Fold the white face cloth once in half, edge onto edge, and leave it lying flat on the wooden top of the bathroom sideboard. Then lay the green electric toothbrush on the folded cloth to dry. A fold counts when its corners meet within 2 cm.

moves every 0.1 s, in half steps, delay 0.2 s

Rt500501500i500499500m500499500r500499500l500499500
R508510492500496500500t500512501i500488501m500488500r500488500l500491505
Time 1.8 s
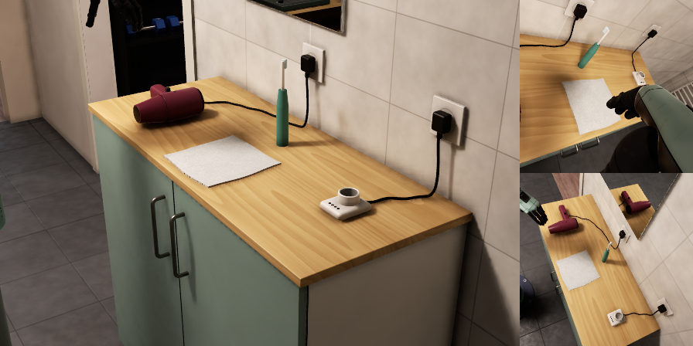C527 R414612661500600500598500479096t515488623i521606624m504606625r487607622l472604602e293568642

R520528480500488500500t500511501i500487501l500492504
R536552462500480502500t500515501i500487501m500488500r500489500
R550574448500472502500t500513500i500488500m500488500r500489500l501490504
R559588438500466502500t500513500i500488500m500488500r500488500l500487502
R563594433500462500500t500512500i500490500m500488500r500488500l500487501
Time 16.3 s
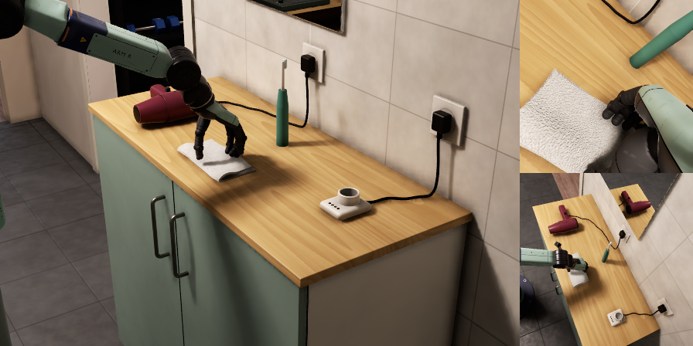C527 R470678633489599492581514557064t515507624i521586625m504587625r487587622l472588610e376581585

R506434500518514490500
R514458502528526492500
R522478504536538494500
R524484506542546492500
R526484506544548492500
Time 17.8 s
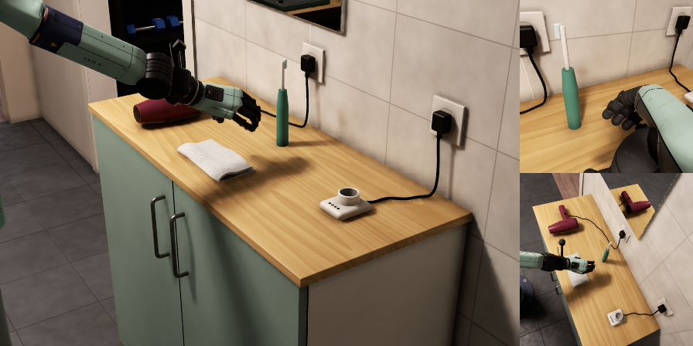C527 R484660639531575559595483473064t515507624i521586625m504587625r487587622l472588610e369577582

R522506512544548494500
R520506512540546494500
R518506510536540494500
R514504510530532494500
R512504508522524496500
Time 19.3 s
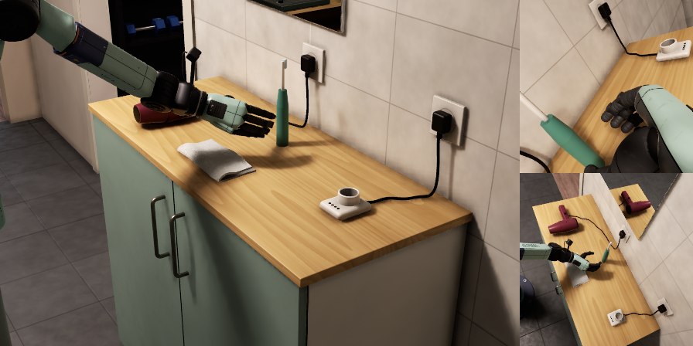C527 R498663648566543562568500427055t515512624i521581625m504582625r487582622l473582611e384586590

R542526542t501511499i500494500m500496500l499499498
R538524536t500498500i500501500m500499500
R528518528i500501500l500498500
R520514522
R512506512
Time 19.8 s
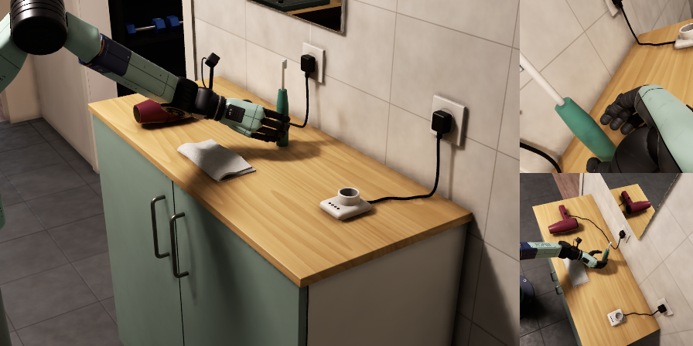C527 R507669657566542562568500427047t515517624i521579625m504579625r487580622l472582609e393594596

hold
hold
hold
Rt500505500i500495500m500495500r500495500l500496500
hold
Rt500505500i500495500m500495500r500495500l500496500
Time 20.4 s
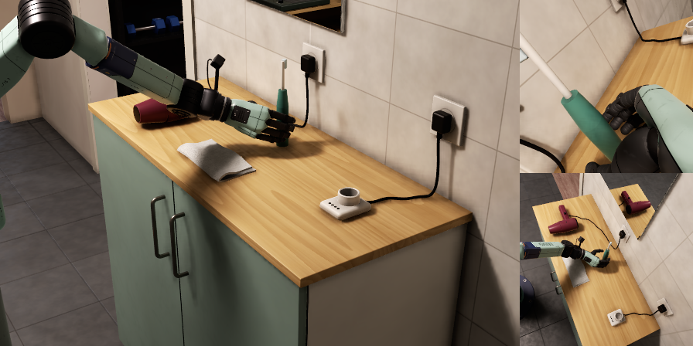C527 R508670658566542562568500427049t515515625i521579625m504579625r487579622l472581609e395595597

Rt500504500i500495500m500495500r500495500l500496500
Rt500504500i500495500m500495500r500495500l500495500
Rt500504500i500495500m500495500r500495500
Rt500504500i500495500m500495500r500495500l500495500
Rt500505500i500495500m500495500r500495500l500495500
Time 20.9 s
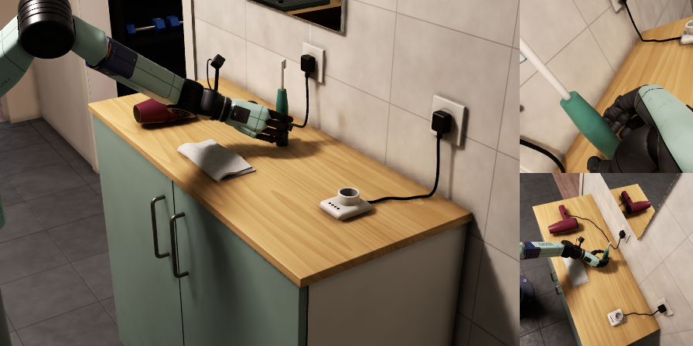C527 R508670658566542562568500427033t515522625i521570625m504571625r487571622l472574609e395595597

Rt500505500i500495500m500495500r500495500l500495500
Rt500505500i500495500m500494500r500495500l500495500
Rt500502500i500499500m500499500r500495500l500493500
Rt500512496i500495498m500497498
Rt502523492i499490496m500495497
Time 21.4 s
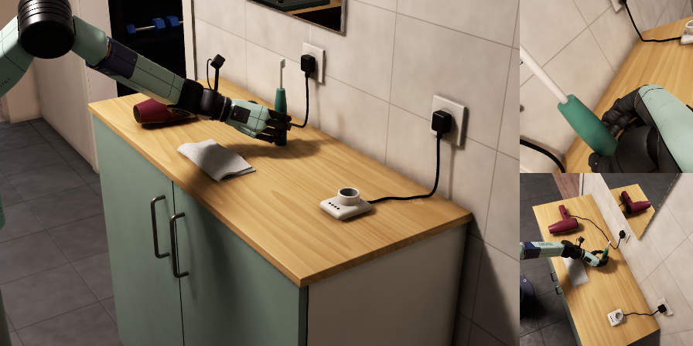C527 R508669658566542562568500427025t515525625i521565626m504566626r487563622l472566609e395595597

Rt502530489i499486495m500492497r501495498
Rt502527490
Ri500485496m501491497
R500500500
R500490500i500485495
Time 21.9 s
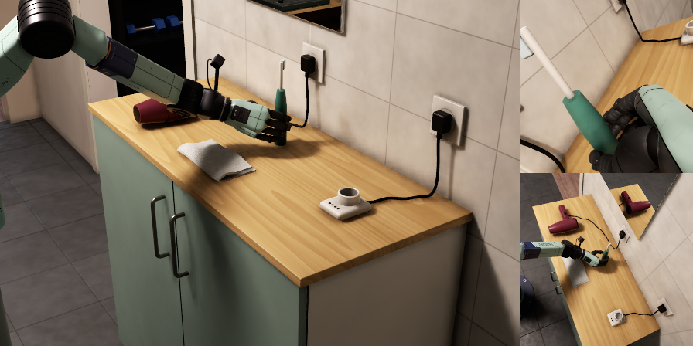C527 R508669658566542562568500427022t517529624i521565625m504566625r488562622l472562609e395595597

R500476500t500526491
R500456500e482478500
R500444500
R500444498
R500454500
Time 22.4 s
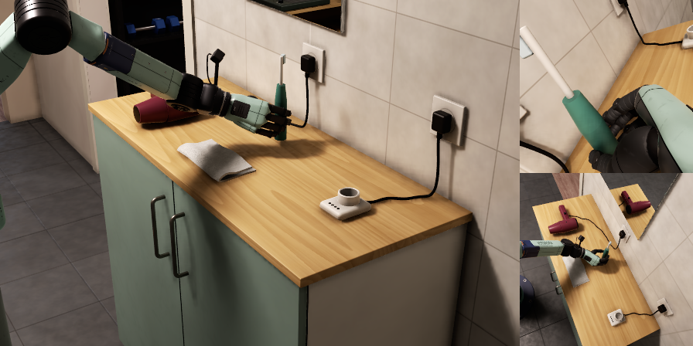C527 R508664658567542562568500427022t517528624i522564625m504566625r488562622l472562609e392592597

R500472500
hold
hold
hold
R494498494490494500500
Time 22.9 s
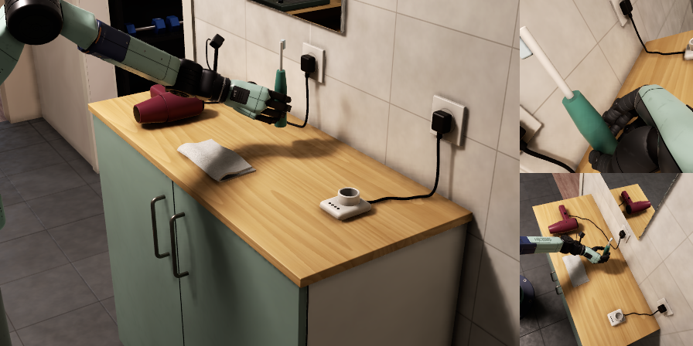C527 R508658658566542562568500427022t517528624i522564625m504566625r488562622l472562609e389588598

R488496486478488502500
R480494476462478504500
R476494472452470506500
R472494470446466506500
R470494468444464506500
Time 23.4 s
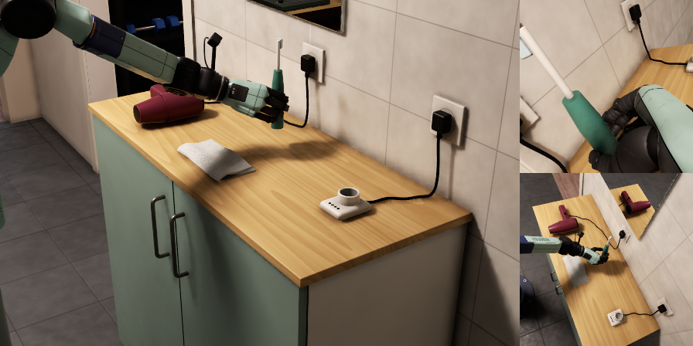C527 R505658655559555560576489436022t517528624i522564625m504566625r488562622l472562609e384584599

R470494470444464506500
R470494468444466506500
R470496472444466506500
R470498470444466506500t499526491r500496499
R470500470444464506500
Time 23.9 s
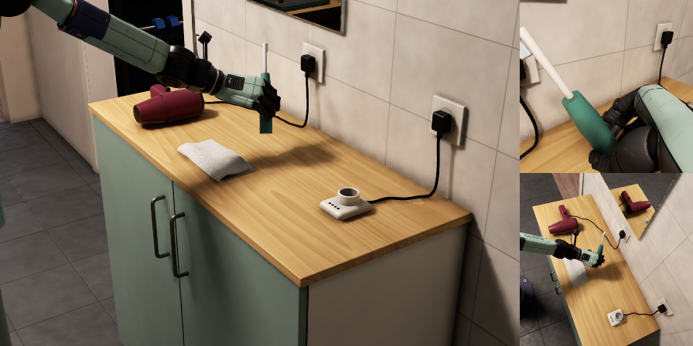C527 R498658648541580544590472467022t517528624i522564625m504566625r488562621l472562609e375575607

R468504470444466506500
R466508470444466506500
R466514470444466508500
R466516468442466508500
R464520470442466508500
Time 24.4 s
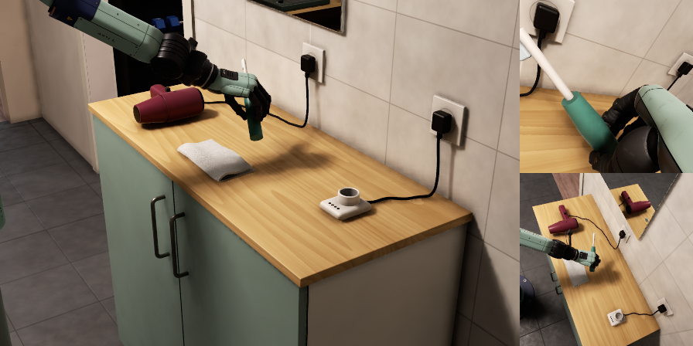C527 R491659640529594516595470505022t516528624i522564625m504566625r487562622l472562609e368571617

R462522470444464506500
R462524468444464506500
R464526468444464506500
R464528472446466506500
R472542476454472506500
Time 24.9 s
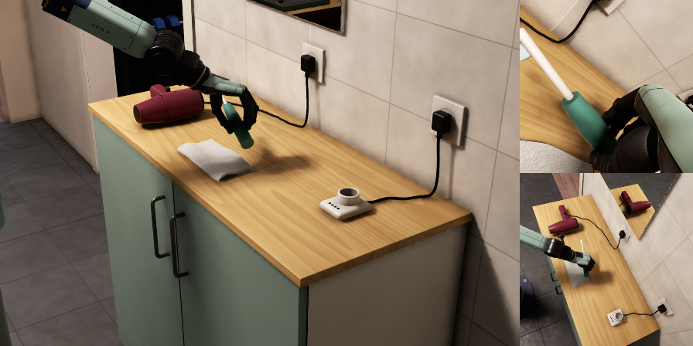C527 R482664632524595481590485540022t516528624i522564625m504566625r487562622l472562609e364569622

R480554484466480504500
R490560494480488502500
R494552498490494502500
R498536502
R500524500
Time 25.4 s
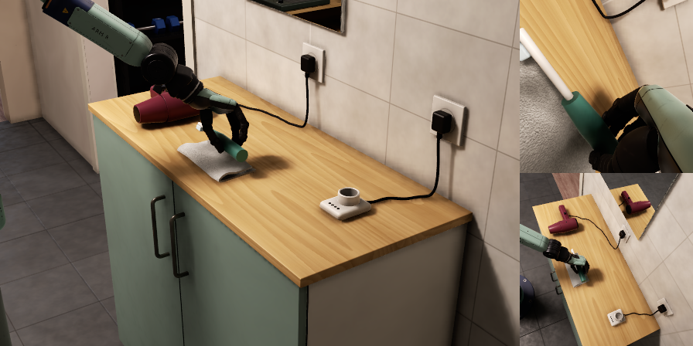C527 R478675628526589462583499555022t516528624i522564625m504566625r487562622l472562609e367571626

R500512500
R500506500
hold
hold
R500500500
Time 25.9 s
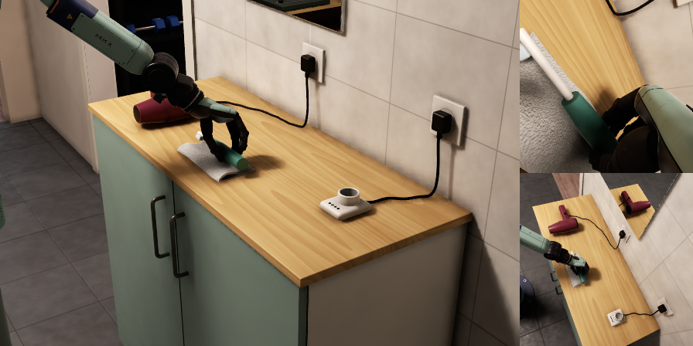C527 R478678628526589462583500555022t516528624i522564625m504566625r487562622l472562609e368572627

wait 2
Rt499514496i499493498m500496498r500497499
Rt500501500i500499500m500499500r500499500
Rt500498500i500502500m500502500r500502500l500502500
Rt500496500i500504500m500504500r500505500l500505500
Rt499491500i500511500m500511500r500512500l500514500
Rt499488500i500514500m500511500r500511500l500516500
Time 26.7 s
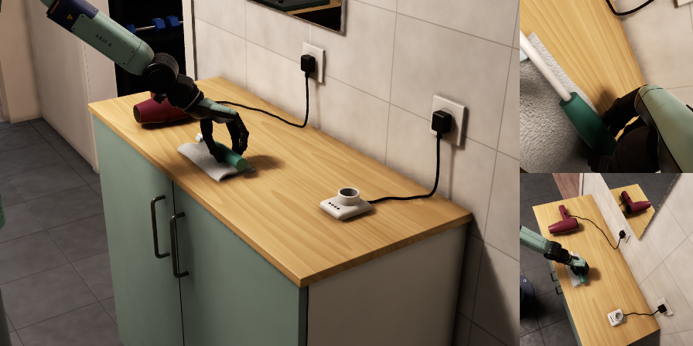C527 R478678628526589462583500555028t516525624i522567625m504568625r487564622l472564609e368572626

Rt499492500i500509500m500508500r500511500
Rt499497500
hold
Rt500501500
R500496500
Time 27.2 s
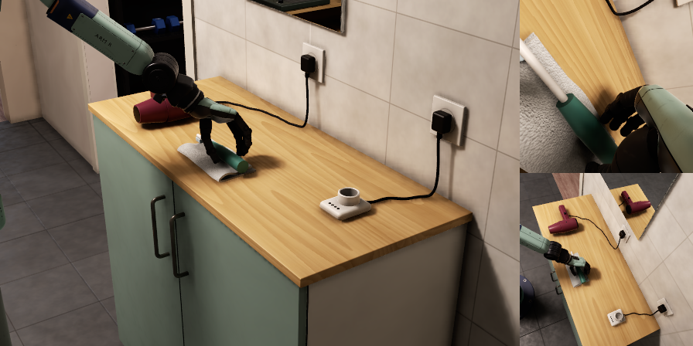C527 R478678628526589462583500555048t515515625i521578625m504578625r487578622l472580609e368572626

R500484500
R500460500m500499500
R498430498
R488410492
R474406482e432468491
R460412472
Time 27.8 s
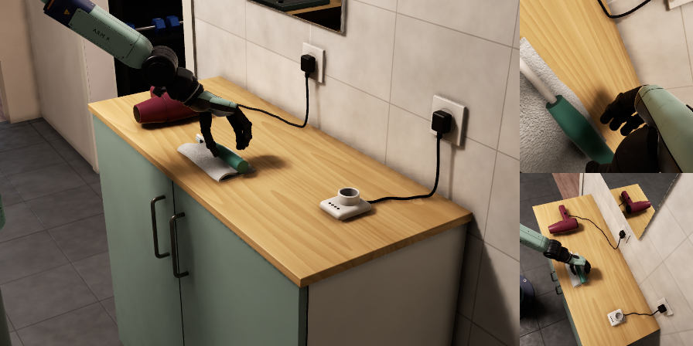C527 R478671628526589462583500555047t515516624i521578625m504578625r487578622l472580609e363569626

R454424470
R456438468
R462450474
R472464480
hold
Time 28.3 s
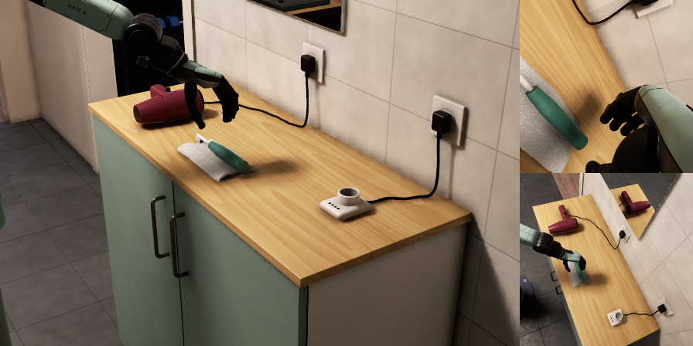C527 R469653622526589462583499555047t515516624i521578625m504577625r487578622l472580609e348563622

hold
hold
R500500500
hold
hold
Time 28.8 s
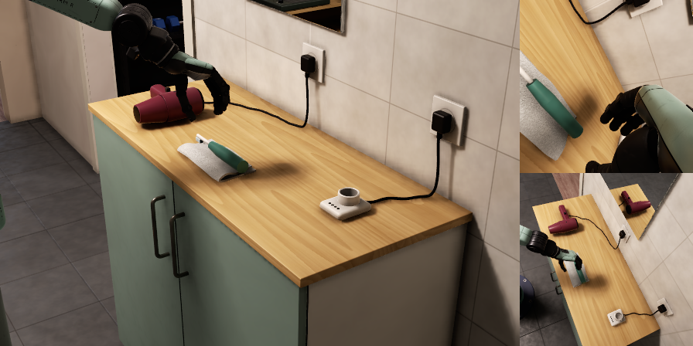C527 R467650621526589462583500555047t515516624i521578625m504577625r487578622l472580609e346562621

hold
hold
hold
hold
hold
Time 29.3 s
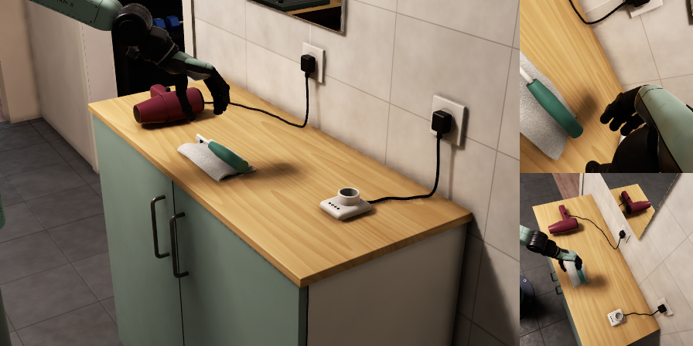C527 R467650621525589462583500555047t515516624i521578625m504577625r487578622l472580609e345562621

done
